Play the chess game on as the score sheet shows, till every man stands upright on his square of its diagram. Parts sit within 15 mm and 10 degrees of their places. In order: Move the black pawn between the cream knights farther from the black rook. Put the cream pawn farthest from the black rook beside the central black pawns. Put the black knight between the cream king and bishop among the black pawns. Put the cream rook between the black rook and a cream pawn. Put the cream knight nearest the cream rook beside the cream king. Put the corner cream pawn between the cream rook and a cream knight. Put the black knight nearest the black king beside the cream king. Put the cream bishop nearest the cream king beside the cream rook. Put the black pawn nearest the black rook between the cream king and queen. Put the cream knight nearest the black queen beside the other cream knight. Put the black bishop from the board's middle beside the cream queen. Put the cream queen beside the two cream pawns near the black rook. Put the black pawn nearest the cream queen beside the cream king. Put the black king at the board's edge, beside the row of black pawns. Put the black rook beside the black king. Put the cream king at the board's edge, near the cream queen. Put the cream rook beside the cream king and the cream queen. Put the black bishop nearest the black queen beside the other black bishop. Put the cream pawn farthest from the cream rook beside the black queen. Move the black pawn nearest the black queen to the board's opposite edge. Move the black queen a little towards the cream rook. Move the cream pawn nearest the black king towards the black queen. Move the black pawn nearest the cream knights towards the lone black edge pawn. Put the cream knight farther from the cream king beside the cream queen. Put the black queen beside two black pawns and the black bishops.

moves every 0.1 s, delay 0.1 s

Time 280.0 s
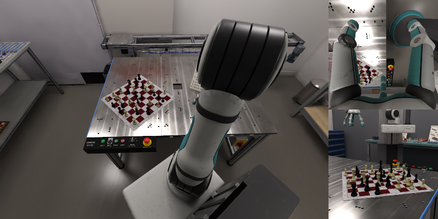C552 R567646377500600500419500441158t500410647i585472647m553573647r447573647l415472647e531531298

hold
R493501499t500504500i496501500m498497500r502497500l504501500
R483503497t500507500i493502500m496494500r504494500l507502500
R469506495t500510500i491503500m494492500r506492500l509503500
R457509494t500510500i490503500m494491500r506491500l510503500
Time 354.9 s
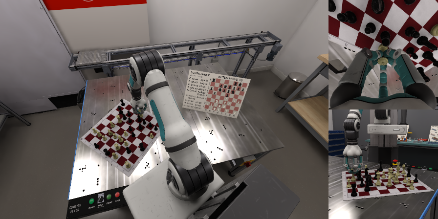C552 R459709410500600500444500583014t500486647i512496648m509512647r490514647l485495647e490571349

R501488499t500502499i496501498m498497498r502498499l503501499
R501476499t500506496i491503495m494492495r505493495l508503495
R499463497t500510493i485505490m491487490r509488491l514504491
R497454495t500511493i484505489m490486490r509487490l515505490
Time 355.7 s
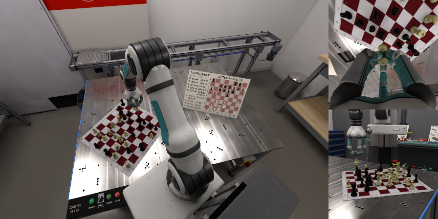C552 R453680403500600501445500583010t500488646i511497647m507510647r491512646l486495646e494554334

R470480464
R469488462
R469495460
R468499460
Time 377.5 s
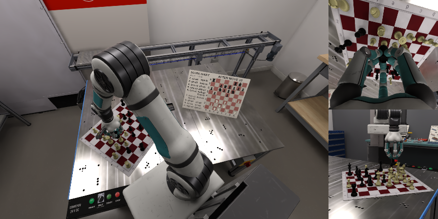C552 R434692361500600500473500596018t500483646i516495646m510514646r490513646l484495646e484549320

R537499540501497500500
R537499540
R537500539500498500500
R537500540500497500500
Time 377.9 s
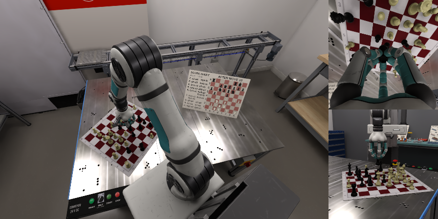C552 R450692378500600500469500595018t500483646i516495646m510514646r490513646l484495646e491550328

R537499540501497499500
R536501539501497499500
R535506538
R531517533500498500500
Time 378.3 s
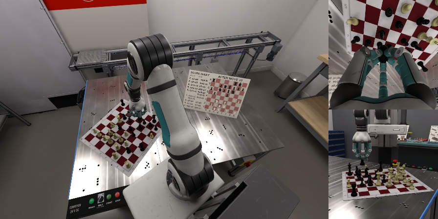C552 R466693396500600500465500594018t500483646i516495646m510514646r490513646l484495646e498554337

R523532525
R514538515501499500500
R506534506
R502522500
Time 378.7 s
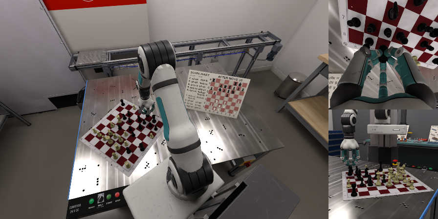C552 R474706405500600499463501593018t500483646i516495646m510514646r490513646l484495646e498565347

R501509498
hold
hold
R500502500t500505497i493503496m496494496r505494496l507502496
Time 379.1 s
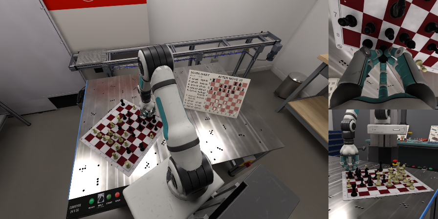C552 R474710405500600500463500593018t500483646i516495646m510514646r490513646l484495646e498566348

R500505500t500501500i499500500m500499500r500499500l501500500
Rt500499500i501500500m500501500r500501500l499500500
R501500499m500501500r500501500
Rt500499499i501500499m500501499r500501499l499500499
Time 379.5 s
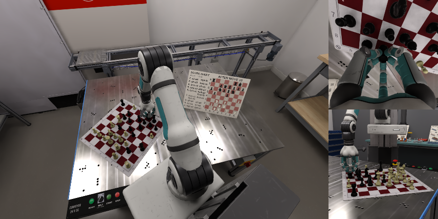C552 R474712405500600500463500593021t500482647i518494647m511515647r489515647l483494647e497567349

Rm501501499r499501499
Rt500495500i504498500m503503500r497503500l496498500
Rt500496500m503503500r497503500
Ri503499500m502502500l496499500
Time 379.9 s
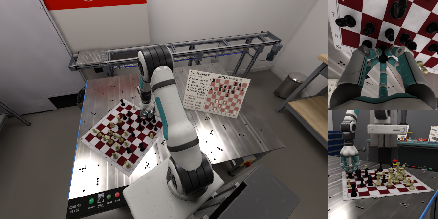C552 R474712405500600500463500593026t500479646i520494646m512517646r488517646l481493646e497567349

hold
R501497500i501500500r500501500
R500488500
R498478499t500498500i502499500m501502500r499502500l498499500
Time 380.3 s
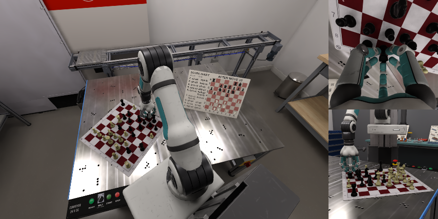C552 R474711405500600500463500593030t500477646i522493646m514518646r486519646l478493646e498566348

R489470497500499500500
R478467496500498500500
R466473495500497500500
R458482494500496500500
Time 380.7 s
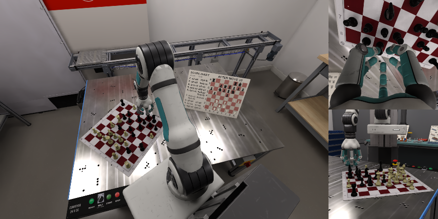C552 R467699405500600501461499592033t500475646i523492646m515520646r485520646l476492646e495560342

R453491493500496500500
R452496493500496500500
R453499493500496500500
R453499493500496500500
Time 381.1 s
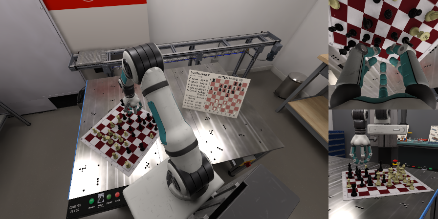C552 R446695402501600501456500590034t500475646i524492646m515520646r485520646l476492646e486563339

R453499493500496501500
R456500493500496501500
R465500494500497501500
R475500496500498501500
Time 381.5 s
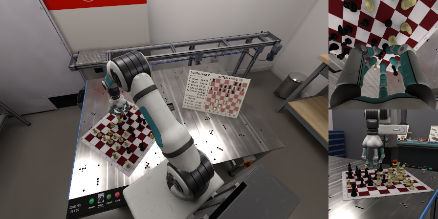C552 R426696399501600500450500587034t500475646i524492646m515520646r485520646l476492646e477569338

R488500498
R497499499
hold
hold
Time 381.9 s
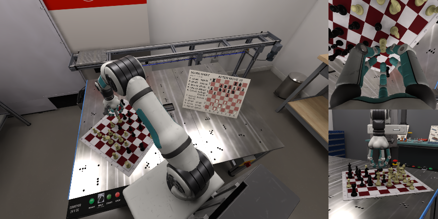C552 R421696398500600501449500586034t500475646i524492646m515520646r485520646l476492646e475570337

hold
hold
R502499500
R503499500
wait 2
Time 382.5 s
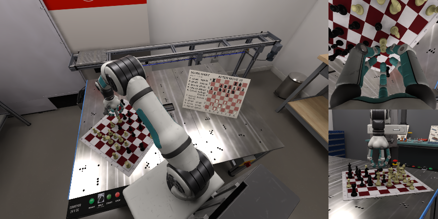C552 R421696398500600501449499586034t500475646i524492646m515520646r485520646l476492646e475570338

R501499500
hold
R501505500
R501517500
R502525500
R502525500500499500500
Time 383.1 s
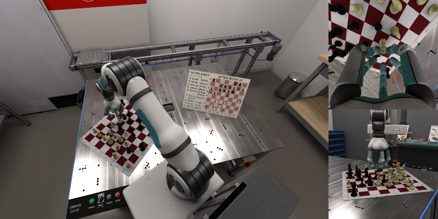C552 R421701398500600500449500586034t500475646i524492646m515520646r485520646l476492646e474574339

R501520499t500502500i498501500m499498500r502498500l502501500
R501514499500500500500t500504500i496502500m498497500r503496500l504501500
R501507500
Rt500504500i496501500m498497500r503496500l504501500
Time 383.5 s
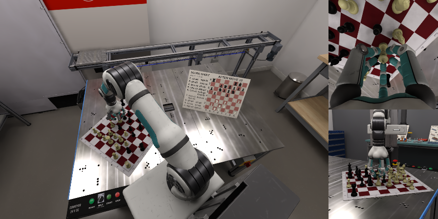C552 R421709398501600500449500586029t500478646i522493646m514519646r487518647l478493646e472578341

Rt500504500i496501500m498497500r503496500l504502500
R502499499t500504500i496501500m498497500r503496500l504502500
Rt500504500i496501500m497497500r503496500l504502500
Rt500504500i496501500m497497500r503496500l504501500
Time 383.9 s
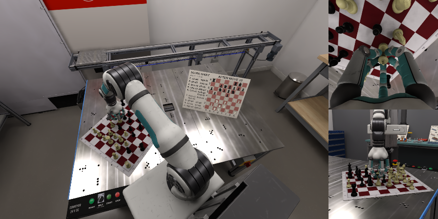C552 R421710398500600500449500586020t500482646i517494646m511516646r490514647l482494646e472578341

Rt500504500i496502500m497496500r503496500l504501500
Rt500504500i496502500m497496500r503496500l504501500
R501492500i495502500m497496500r501499499l505501500
R501481500t500499500i500500499m500499500l505502500
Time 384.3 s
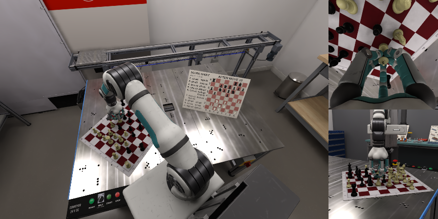C552 R421709398500600500449500586013t500486647i514495647m509513647r492511648l486495647e472578341

R499468495t500503498i495501497m498496497r504494496l504501497
R496457489t500507496i490503494m494491494r508489494l509503494
R490458479t500511494i484505491m491487491r510485491l513505491
R483467467t500511494i484506491m491487491r510486491l513505491
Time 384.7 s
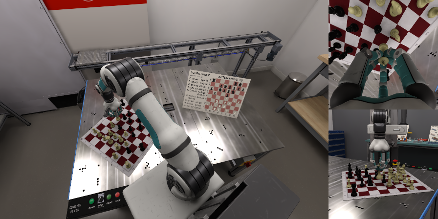C552 R420694395500600501449500586010t500487646i513495646m508511646r493510647l488496646e475567334

R478479459i485506491m491488491l513505491
R476489455
R476495453
R476498453
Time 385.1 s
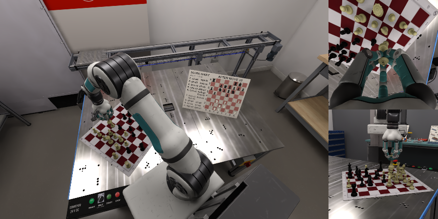C552 R410687377500600501449500586009t500487646i513495646m508511646r493510647l488496646e472561324

R477503454
R478511456
R481524464
R488538476
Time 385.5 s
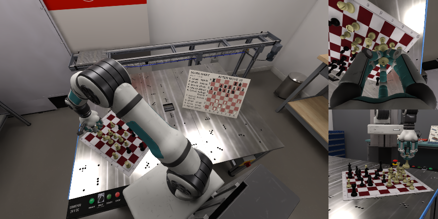C552 R399690357501600501449500586009t500487646i513495646m508511646r493510647l488496646e465563317

R495542487
R499534495
R501521498
R502508499
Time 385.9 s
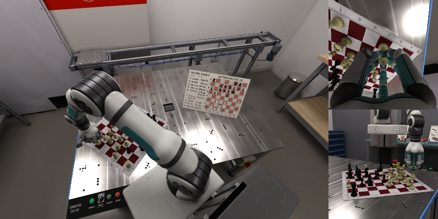C552 R397707352501600500449500586009t500487646i513495646m508511646r493510647l488496646e459571318

hold
hold
hold
R501502501t500505497i493503496m496494496r505493496l507503496
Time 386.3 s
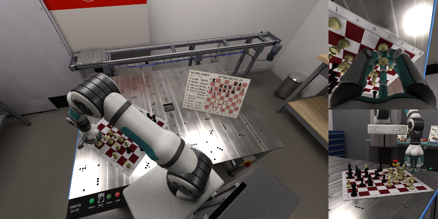C552 R397708352500600500449500586009t500487646i513495646m508511646r493510647l488496646e459571318

R501504500t500501500i499500500m500499500r500499500l501500500
R501503500t500499500i501500500m500501500r500501500l499500500
Rm500501500r500501500
Rt500499499i501500499m500501499r500501499l499500499
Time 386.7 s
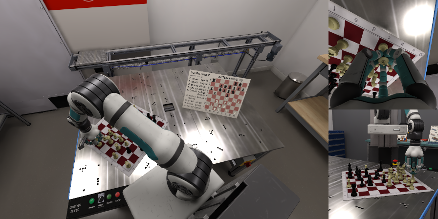C552 R396710352500600500449500586013t500486646i514495647m508512647r492511648l487495647e458573318

Rm501501499r499501499
Rt500495499i505498499m503503499r497504499l495498499
Rt500491500i509497500m505507500r493509499l492497500
Rt500491501m505507501l491497501
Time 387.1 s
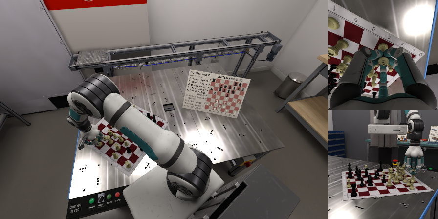C552 R396710352500600500449500586020t500481645i518494646m511515646r490514646l483494645e458573318

Rm504505501
R501497500r498502501
R502487499
R504475499t500501500i499501500m500499500l500501500
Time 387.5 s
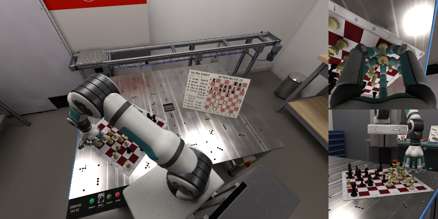C552 R397708352500600500449500586033t500476647i523492646m514520647r485520647l477492647e459571318

R511464498500498500500t500502499i498501499m498497499r502498499l503501499
R522461496500495500500t500501500i499501500m499499500r501499500l500501500
R536473493500492500500
R547489490500489500500
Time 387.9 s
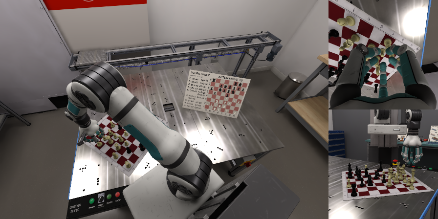C552 R405694350500600501443499582030t500477646i522493646m513518646r486519647l478493646e468558315

R551500489500488500500
R549505490500489500500
R539510492500491499500
R526512495500494499500
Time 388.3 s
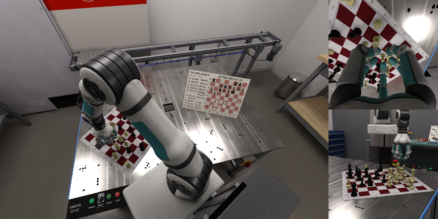C552 R425696346500600501430499572031t500477647i522493646m513519647r486519647l478493646e476551313

R513508498
hold
hold
hold
R501511500
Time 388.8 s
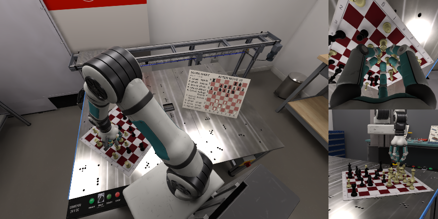C552 R428698346500600501429500570031t500477647i522493646m513519647r486519647l477493646e477551314

R501523500
R501527500
R501523500t500502500i499500500m499499500r501498500l501500500
R502516499t500505500i496501500m497496500r503496500l504501500
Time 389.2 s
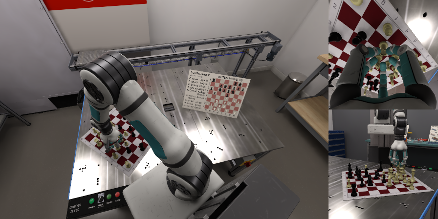C552 R428708346500600501429500570031t500477647i522493646m513519647r486519647l477493646e471558318

R502510499r503496500
R501504500t500505500i496501500m497496500r503496500l505501500
Rt500505500i496501500m497496500r504495500l505501500
Rt500501500i496501500m497495500l505501500
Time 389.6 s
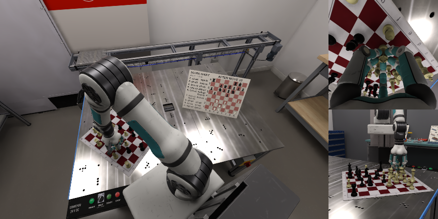C552 R428712346500600501429500570021t500482647i519494646m511515647r489515647l482494647e469559319

Rt500499499i496502500m500499499r501499499l503501500
R501498499t500504498i497501498m497496497r503496497l504501498
R499488499t500509496i492503495m494492494r506491494l509503495
R494476500500499500500t500513494i487504491m490487491r510486491l514505491
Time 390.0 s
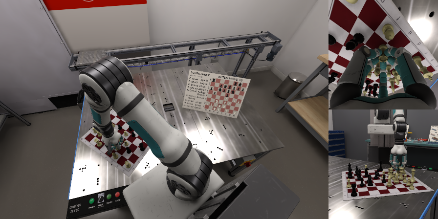C552 R428711345500600501429500570020t500482647i517494647m511514647r490514647l483494647e470558318

R481470499500498500500t500513494i485505492m489486491r511485491l515505491
R467472498499498500500t500512494i486504492
R460492498499497500500
R460515498500497500500r510486490
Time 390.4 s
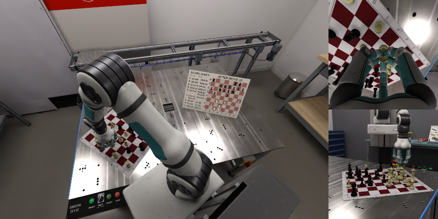C552 R417700345500600500427500568017t500483647i516495646m510514647r490514647l484495646e469557314

R473526499500498500500
R488524499
R498514500
hold
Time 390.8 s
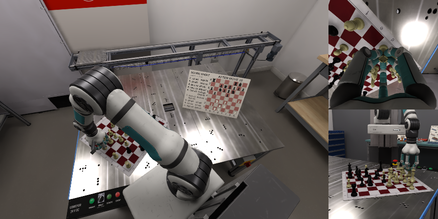C552 R407710344501600500425501566017t500483647i516495646m510514647r490513647l484495646e462566316

hold
hold
R501502500t500509496i490503494m492490493r508489493l511504494
R501505500t500503499i496501498m497497498r503496498l504501498
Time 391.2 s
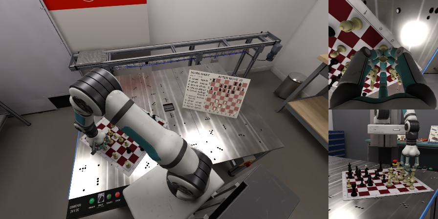C552 R407711345500600500425500566017t500483647i516495646m510514647r490513647l484495646e461566316

Rt500499500i501500500m500501500r500501500l499500500
hold
Ri501500500m500501500r499501500l499500500
Rt500499500
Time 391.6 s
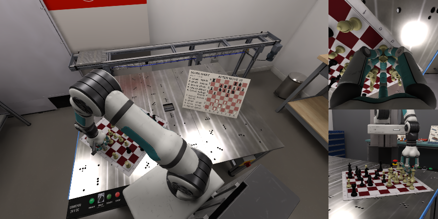C552 R407712345500600500425500566022t500481647i518494646m511515647r489516648l482494647e461567316

Rt500497500i503499500m502502500r498502500l497499500
Rt500494500i505498500m504505499r496505499l495498500
Rr497504499
Rt500497499i503499500m502503499l497499500
R502497500i501500500m500501500
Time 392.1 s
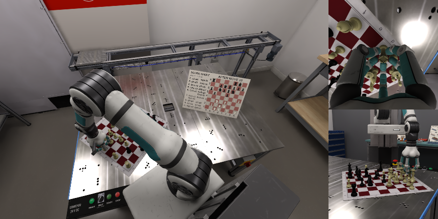C552 R407712345500600500425500566032t500476647i523492646m514520646r486519647l478493647e461567316

R503487499
R507475499t500502500i499500500m499499500r501499500l501501500
R521470497t500501500i498501499m499498499r502498499l503501499
R537472496t500505498i493502497m496494497r505493497l508503497
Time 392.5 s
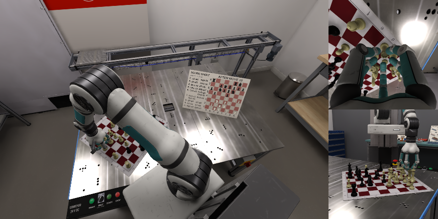C552 R411703344500600500425500566030t500477646i522493646m514519646r486519647l478493647e467560314

R548481495t500500501i499500500m500499500r500499500l501500500
R553491494t500503499i496501498m497496498r503496498l505502498
R555498494t500498502i503499502m501502502r498503502l496499502
R553500494t500499500l497499501
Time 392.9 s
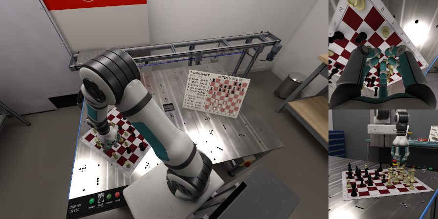C552 R433698342500600500425500566023t500479646i519494645m511516645r489515645l483494645e478549313

R544500495
R532501496i501500501
R518501498
hold
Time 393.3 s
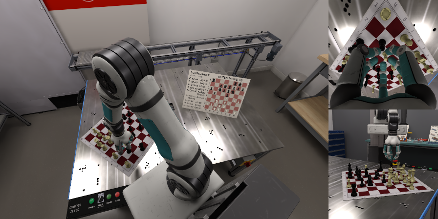C552 R447699340500600500425500566028t500478646i521493647m513518647r487518647l479493647e484546313

hold
hold
R501511500
R501523500
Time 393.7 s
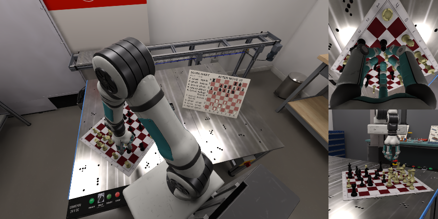C552 R447701340500600500425500566028t500478646i521493647m513518647r487518647l479493647e483547314

R501526500
R501523500t500501501i498501500m499498500r501498500l501500500
R502517499t500504500i495502500m497496500r503495500l505501500
R502510499
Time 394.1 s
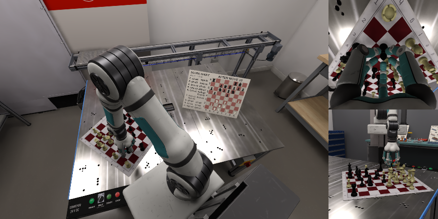C552 R447711340501600500425500566026t500479647i520494647m512517647r488517647l480493647e476553318

R501504500t500505500i494502500m497495500r504495500l505502500
R501501500t500505501i494502500m497495500r504495500l505502500
Rt500504501i494502500m497495500r504495500l505502500
Rt500505500i494502500m496495500r504495500l505502500
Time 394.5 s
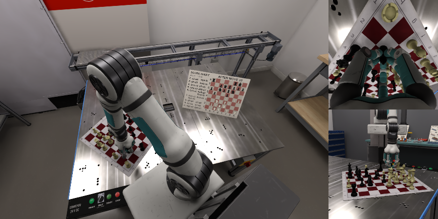C552 R447713340500600500425500566014t500484647i514496648m509512647r491512648l485495647e476554319

R501497500t500501499i499500499m499499499r501499499
R501489500t500506497i492502495m496494496r505493495l506502496
R502479502t500509494i487504491m492489491r509488491l512504492
R502468508500501500500t500512493i482506489m489486489r511485489l515505489
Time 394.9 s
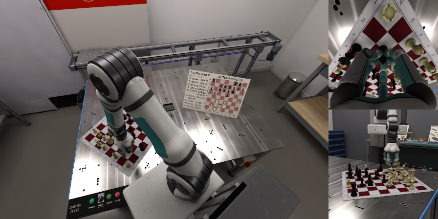C552 R447708341500600500425500566011t500486647i513496647m508511647r492511647l487496647e479551317

R503462517500503500500i483506490m490487490
R503468530500506500500l514504491
R504478540500507500500i484505491
R504488546500508500500
